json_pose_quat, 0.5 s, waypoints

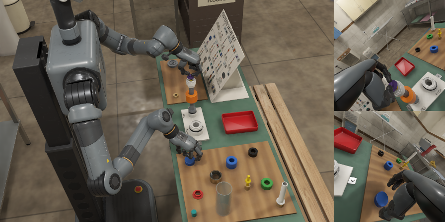R 415 -178 57, 0 0 -100, 86 -52 0, 63, tips 16 7 124, 27 86 125, 6 86 125, -13 40 67. L 486 100 247, 0 0 -100, -98 19 0, 1, tips 18 -32 107, 25 -54 109, 6 -45 63, -14 -43 56. Base. Camera 283 -1166 1310, 4 71 -70, 99 -14 -8
{"right": {"position": [0.415, -0.178, 0.057], "rotation": [0.000, -0.871, -0.492, -0.001], "gripper": 0.063, "thumb": [0.016, 0.007, 0.124], "index": [0.027, 0.086, 0.125], "middle": [0.006, 0.086, 0.125], "ring": [-0.013, 0.040, 0.067]}, "left": {"position": [0.486, 0.100, 0.247], "rotation": [0.002, 0.637, -0.771, 0.000], "gripper": 0.001, "thumb": [0.018, -0.032, 0.107], "index": [0.025, -0.054, 0.109], "middle": [0.006, -0.045, 0.063], "ring": [-0.014, -0.043, 0.056]}, "base": [0.000, 0.000, 0.000]}

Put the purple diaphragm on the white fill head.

{"right": {"position": [0.417, -0.179, 0.035], "thumb": [0.017, 0.007, 0.124], "middle": [0.006, 0.087, 0.125], "ring": [-0.013, 0.041, 0.066]}, "left": {"position": [0.486, 0.099, 0.235], "rotation": [-0.003, 0.637, -0.771, 0.003], "gripper": 0.000, "thumb": [0.020, -0.038, 0.105], "index": [0.025, -0.048, 0.105], "ring": [-0.013, -0.043, 0.056]}}
